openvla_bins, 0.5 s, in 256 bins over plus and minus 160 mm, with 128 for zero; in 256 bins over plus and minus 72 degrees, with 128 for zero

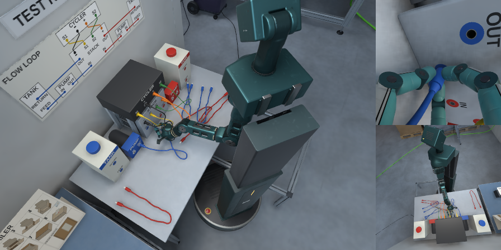R -192 12 1389, -73 -26 64, 13 -96 -25, 10, tips 0 -13 152, 12 7 151, -12 7 151. Base. Camera 2055, -6 -50 -86

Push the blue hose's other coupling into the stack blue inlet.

123 126 133 127 129 128 42 128 128 128 128 128 128 128 128 128 128 128 128
